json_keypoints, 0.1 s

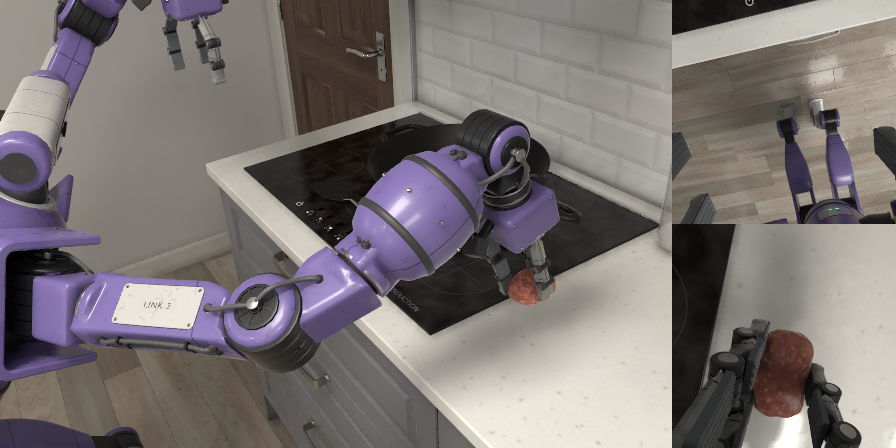R 733 -499 1029, 32 0 -95, 0 -100 0, 36. L 485 59 1259, 0 0 -100, 0 -100 0, 128. Camera 160 -1055 1595, 38 77 -51, 87 -49 -10
{"right": {"points": [694.4, -499.6, 1142.2, 733.0, -471.4, 1028.6, 733.1, -527.2, 1028.5]}, "left": {"points": [484.9, 59.1, 1378.6, 485.1, -14.9, 1258.6, 485.0, 133.1, 1258.6]}}

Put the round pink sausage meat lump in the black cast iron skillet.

{"right": {"points": [696.4, -493.6, 1150.2, 735.1, -466.0, 1036.6, 735.1, -520.9, 1036.6]}, "left": {"points": [484.8, 59.2, 1378.6, 485.0, -15.0, 1258.7, 484.9, 133.0, 1258.6]}}
